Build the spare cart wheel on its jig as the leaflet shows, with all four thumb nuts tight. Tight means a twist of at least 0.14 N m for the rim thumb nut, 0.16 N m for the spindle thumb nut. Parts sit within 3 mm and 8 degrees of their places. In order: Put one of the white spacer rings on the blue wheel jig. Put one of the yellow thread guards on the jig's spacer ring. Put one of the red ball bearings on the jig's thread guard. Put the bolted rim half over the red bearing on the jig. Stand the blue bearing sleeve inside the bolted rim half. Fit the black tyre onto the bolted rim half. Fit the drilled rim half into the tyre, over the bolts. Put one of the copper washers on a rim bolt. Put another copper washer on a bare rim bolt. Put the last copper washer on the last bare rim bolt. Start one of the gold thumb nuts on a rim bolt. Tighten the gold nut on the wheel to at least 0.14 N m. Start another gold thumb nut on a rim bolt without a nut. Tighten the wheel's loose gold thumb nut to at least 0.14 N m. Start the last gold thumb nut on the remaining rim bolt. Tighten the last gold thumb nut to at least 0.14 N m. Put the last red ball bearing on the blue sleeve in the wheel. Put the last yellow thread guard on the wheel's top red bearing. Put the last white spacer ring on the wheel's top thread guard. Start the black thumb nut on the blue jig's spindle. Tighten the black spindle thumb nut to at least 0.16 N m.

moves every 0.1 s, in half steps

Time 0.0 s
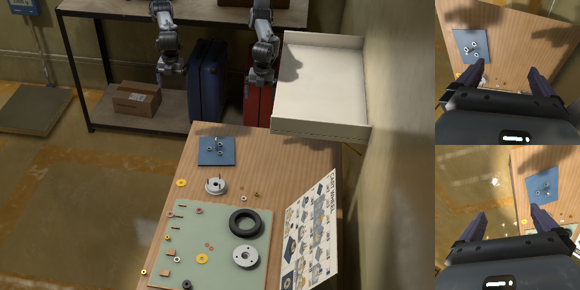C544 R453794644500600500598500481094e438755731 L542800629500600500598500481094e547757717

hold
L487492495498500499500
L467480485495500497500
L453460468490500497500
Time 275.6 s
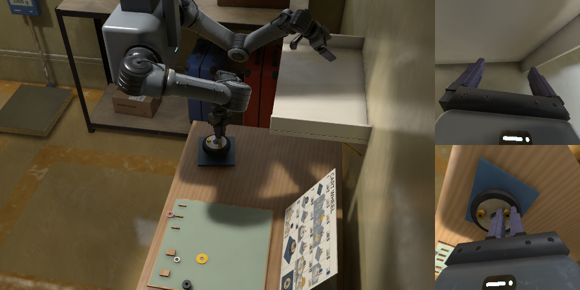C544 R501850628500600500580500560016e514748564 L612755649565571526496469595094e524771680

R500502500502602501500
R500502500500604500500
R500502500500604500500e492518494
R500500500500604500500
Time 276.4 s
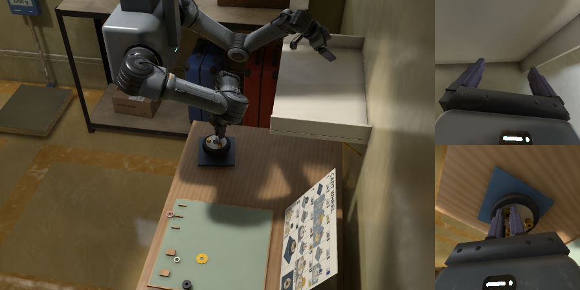C544 R501850628500600500560500420016e511755561 L612755649565571526496469595094e524771680

R500500500500604500500e500500500
R499500502500602500500e503496504
R499500502500602500500e499502502
R499500502500604500500e502496501
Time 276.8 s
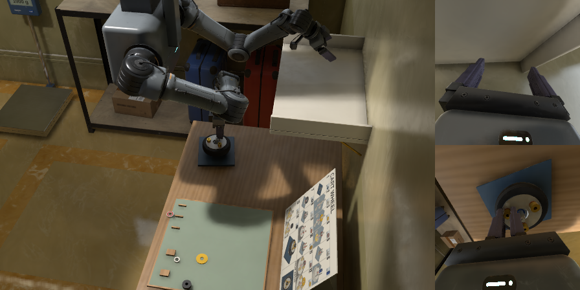C544 R501850628500600500475500403016e511755561 L612755649565571526496469595094e524771680

R500500500500604500500e499502497
R500500500500604500500e500502500
R500500500500604500500e500500500
R500500500500602500500e500498500
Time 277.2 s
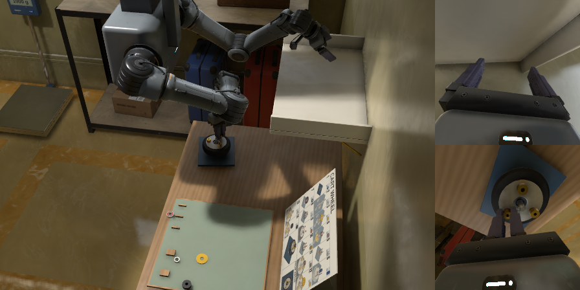C544 R501850628500600500413500450016e511755561 L612755649565571526496469595094e524771680

R500500500500602500500e502496501
R500500500500604500500e500500500
R500500500500604500500e500502500
R500500500500604500500e498504499
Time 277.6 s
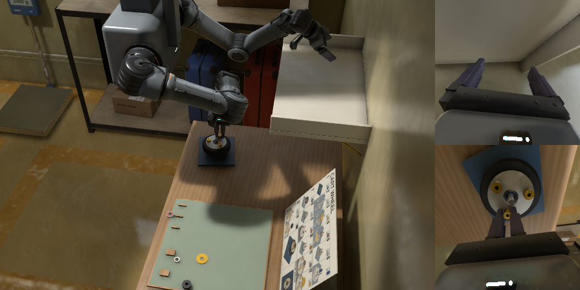C544 R501850628500600500404500526016e511755561 L612755649565571526496469595094e524771680

R500500500500602500500e502496501
R500500500500602500500e499502497
R500500500500594500500
R499500502500578500500
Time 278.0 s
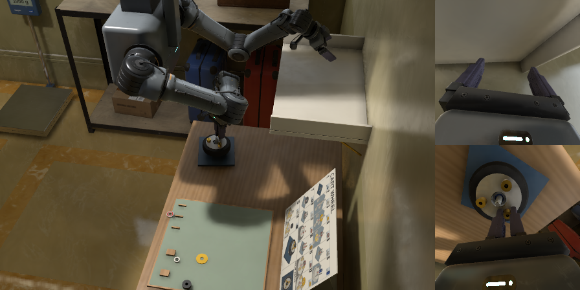C544 R501850628500600500441500581016e510757560 L612755649565571526496469595094e524771680

R499500502500546500500
hold
R499500502502504501500
hold
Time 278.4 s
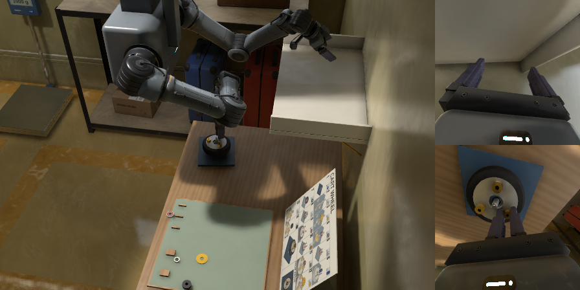C544 R501850628500600500465500594016e509759560 L612755649565571526496469595094e524771680

R499500502500502500514
R499500502500502500509
hold
hold
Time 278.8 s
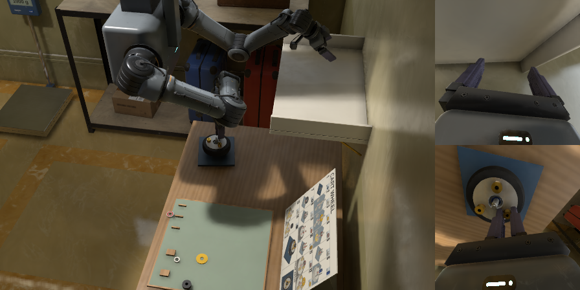C544 R501850628500600500466500594024e509759560 L612755649565571526496469595094e524771680

hold
hold
R501496498
R501478498e512474502
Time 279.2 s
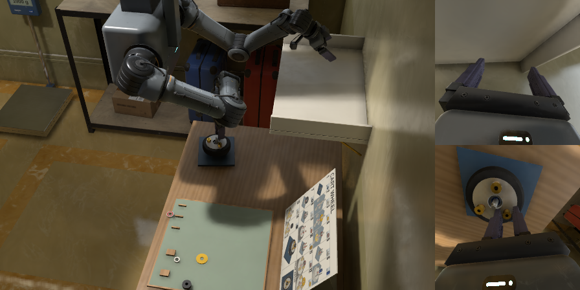C544 R501850628500600500466500594025e509759560 L612755649565571526496469595094e524771680

R500464500500492500500e522452510
R502474501500454500500e519454510
R500490500500414500500e515464510
R500498500500398500500e512466516
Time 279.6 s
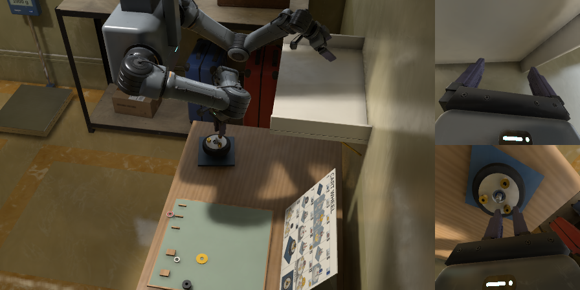C544 R501845628500600500437500577025e514749562 L612755649565571526496469595094e524771680

R500500500500394500500
R500500500500394500500e506478510
R500500500500394500500
R500500500500394500500
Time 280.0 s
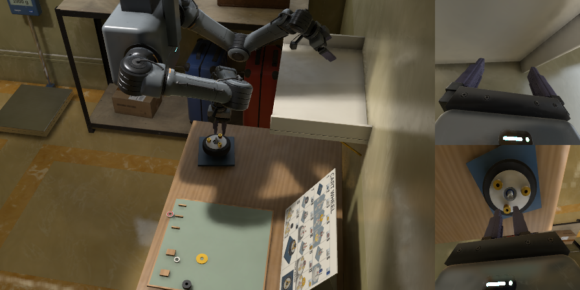C544 R501845628500600500400500507025e515743564 L612755649565571526496469595094e524771680

R500500500500394500500
R500500500500394500500e502488508
R500500500500394500500e501498498
R500500500500394500500e499504497
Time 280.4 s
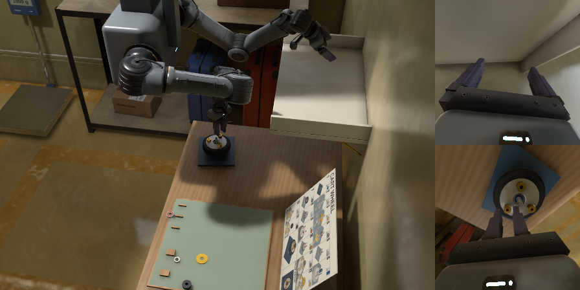C544 R501845628500600500420500440025e516740566 L612755649565571526496469595094e524771680

R500500500500394500500e500500500
R500500500500394500500e500500500
R500500500500394500500e499504497
R500500500500394500500e500500500
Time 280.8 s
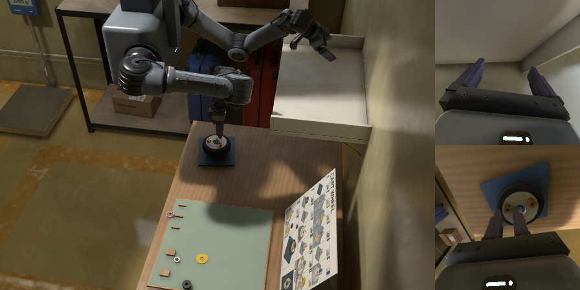C544 R501845628500600500498500400025e516740566 L612755649565571526496469595094e524771680

R500500500500394500500e500500500
R500498500500404500500e501496503
R500502500500422500500e500500500
R500512500500454500500e496520495
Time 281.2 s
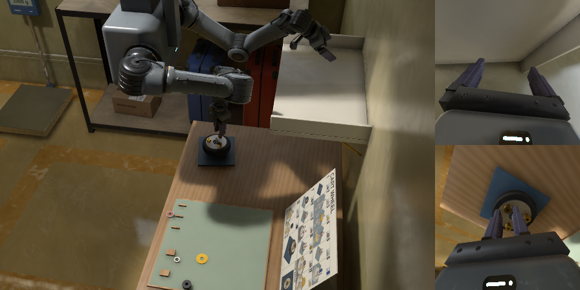C544 R501845628500600500564500423025e516740566 L612755649565571526496469595094e524771680

R500524500500484500500e493528492
R500526500
R500520500
R500510500
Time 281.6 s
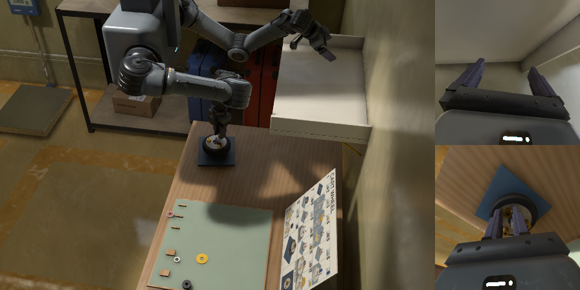C544 R501850628500600500570500428025e515745566 L612755649565571526496469595094e524771680

hold
hold
hold
R502500501500500500475
R503500499
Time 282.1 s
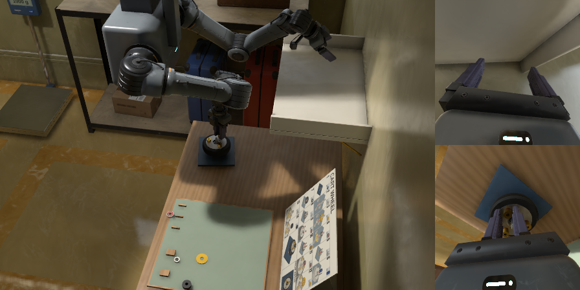C544 R501850628500600500570500428025e515745566 L612755649565571526496469595094e524771680

hold
R500500500500502500500
R500502500500516500500
R500502500500536500500
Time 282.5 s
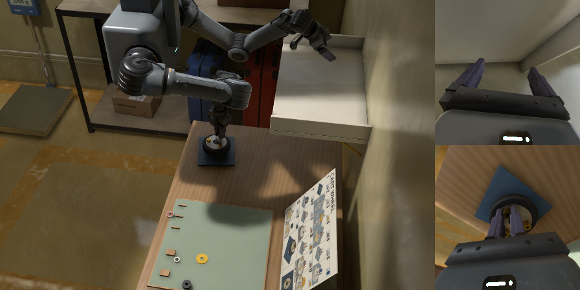C544 R501850628500600500566500425017e515745565 L612755649565571526496469595094e524771680

R500502500500560500500
R500502500500578500500
R500502500500584500500
R500502500500588500500
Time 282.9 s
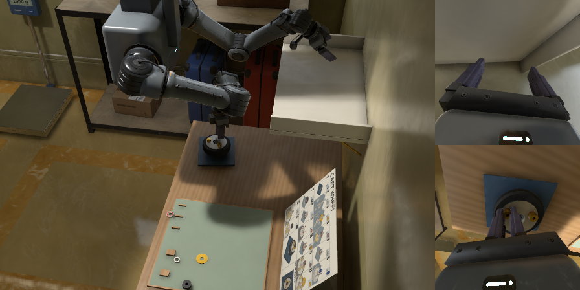C544 R501850628500600500519500402016e513751562 L612755649565571526496469595094e524771680

R500502500500590500500
R500502500500588500500e496512495
R500502500500578500500e502498501
R500500500500564500500
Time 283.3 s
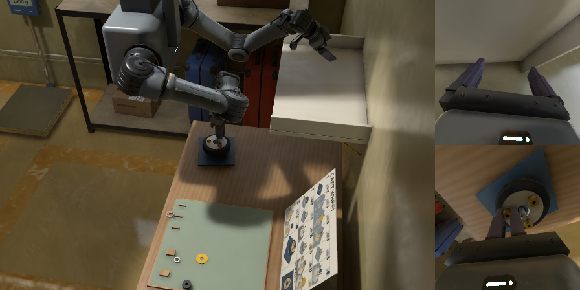C544 R501850628500600500456500410016e512754561 L612755649565571526496469595094e524771680

R500500500500538500500
hold
R500500500500504500500
hold
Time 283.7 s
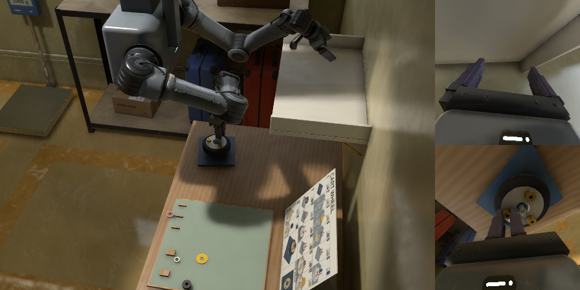C544 R501850628500600500442500418016e511755561 L612755649565571526496469595094e524771680

hold
R500500500500524500500e500498500
R500500500500548500500e503492504
R500500500500556500500
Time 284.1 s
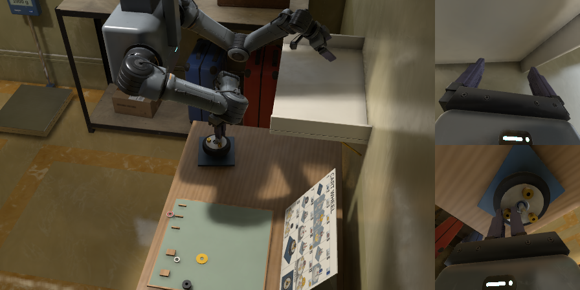C544 R501850628500600500433500426017e511755561 L612755649565571526496469595094e524771680

R500500500500556500500e498506499
R500500500500556500500e503494504
R500500500500554500500e503494504
R500500500500548500500
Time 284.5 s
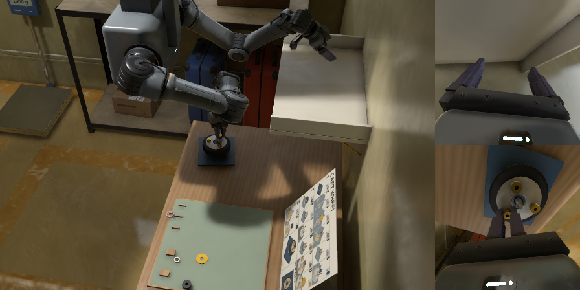C544 R501850628500600500406500465016e511754561 L612755649565571526496469595094e524771680

R500500500500540500500
R500500500500524500500
R500500500500510500500
hold
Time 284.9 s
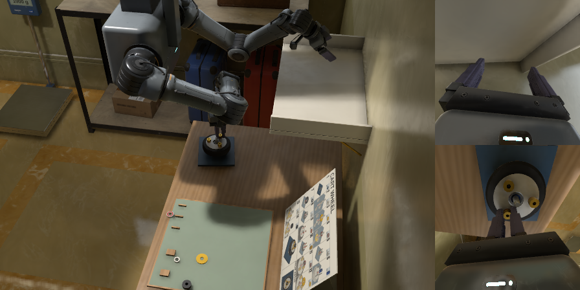C544 R501850628500600500402500483016e511756560 L612755649565571526496469595094e524771680

hold
R500500500500502500515
R500500500500502500509
hold
hold
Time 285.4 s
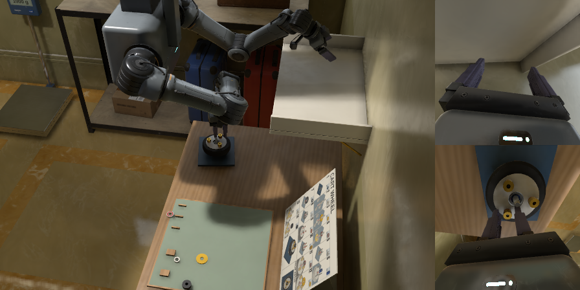C544 R501850628500600500401500484031e511756560 L612755649565571526496469595094e524771680

R499492502e505486503
R501476503e515466506
R498466492500496500500e521454500
R488466476500490500500e522448489
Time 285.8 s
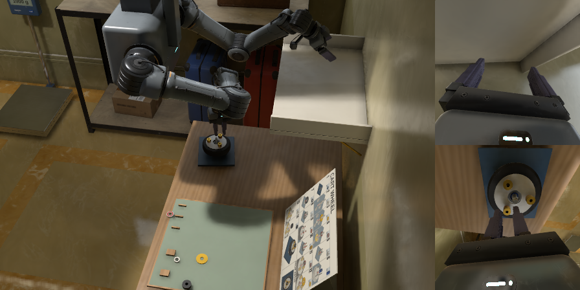C544 R500845627500600500402500482025e513750561 L612755649565571526496469595094e524771680

R475478453500486500500e516460470
R463494428500484500500e508480447
R456504413499484502500
R452508408499484502500
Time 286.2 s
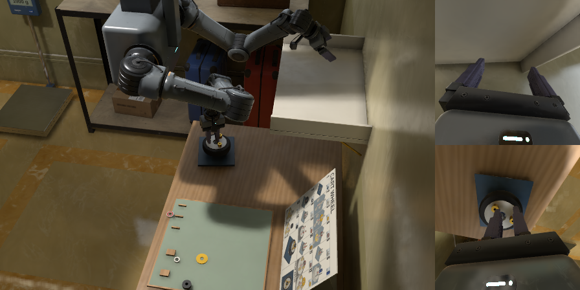C544 R492844611500600500405500470025e515745550 L612755648565571526496469595094e524771680

R452510411500482500500e486512420
R452512411500482500500
R451512410500482500500
R452512411500482500500
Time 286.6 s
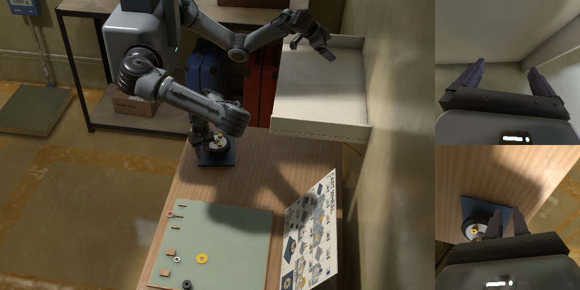C544 R480846591500600500410500457025e511746533 L612755649565571526496469595094e524771680

R452512411499482502500
R452510411499482502500e446516397
R454510412500482500500e411534373
R451512410500482500500e384532365
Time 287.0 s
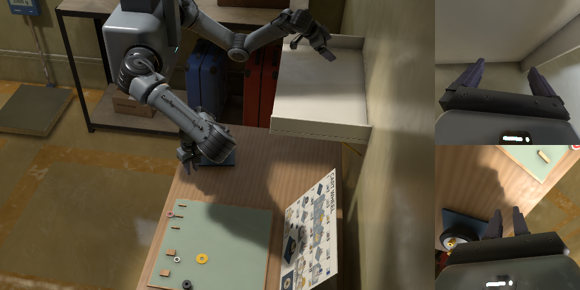C544 R470849572500600500416500445025e498750510 L612755649565571526496469595094e524771680

R451512410500484500500e362516367
R453512409500482500500e350494377
R453512409500482500500e340472392
R453510409501482498500e333454413
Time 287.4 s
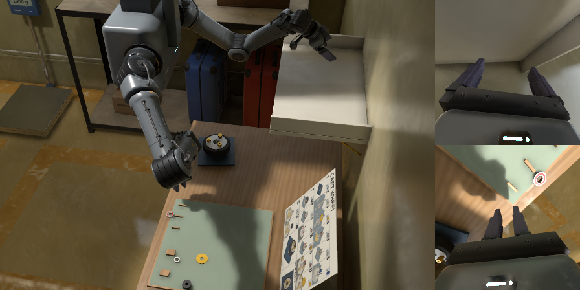C544 R460851555499600500423499436025e465750484 L612755649565571526496469595094e524771680

R456510413501482498500e347442434
R459510419500484500500e373444457
R468508437500486500500e404454476
R479504459501490498500
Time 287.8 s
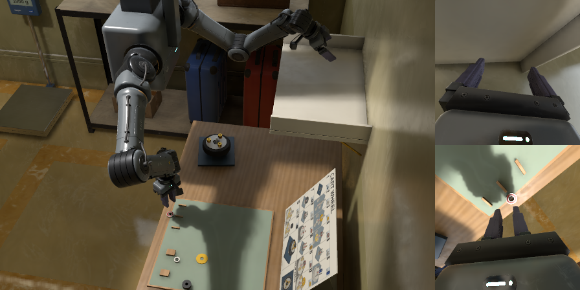C544 R451853538499600500431499427025e437738474 L612755648565571526496469595094e524771680

R489502478
R498502492500498500500
hold
hold
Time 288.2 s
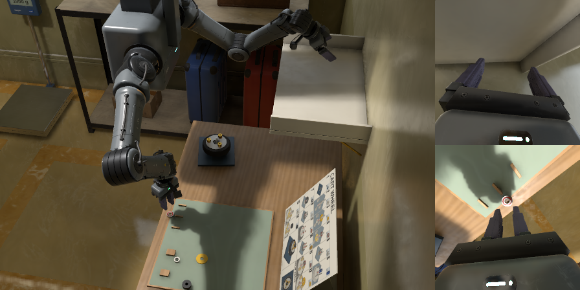C544 R449853535500600500433500426025e433736473 L612755649565571526496469595094e524771680

hold
R500500500500500500519
hold
hold
hold
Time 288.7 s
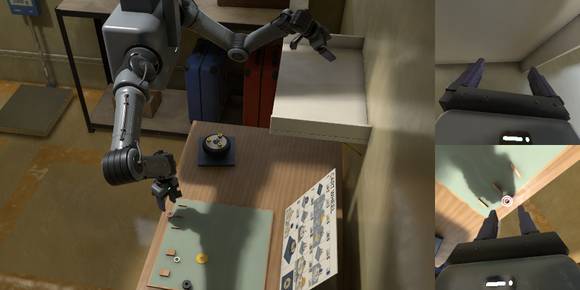C544 R449853535500600500433500426044e433736473 L612755649565571526496469595094e524771680

hold
hold
R499508502
R497526501
R498538499
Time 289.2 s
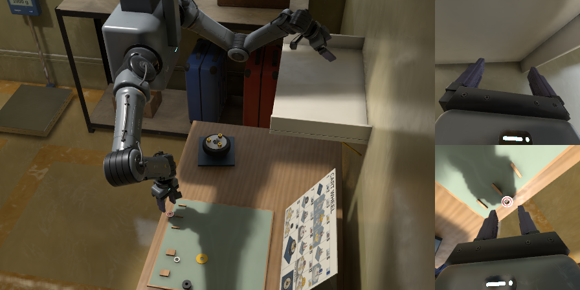C544 R449856535500600500433500426044e435737474 L612755649565571526496469595094e524771680

R500542500
R500538500
R500532500
R498520499
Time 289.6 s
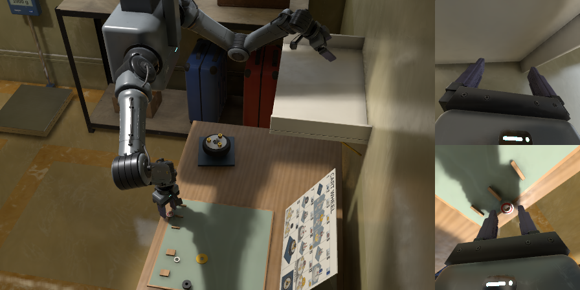C544 R449864535499600500433500426044e439743475 L612755649565571526496469595094e524771680

R500508500
hold
hold
R500500500500500500473
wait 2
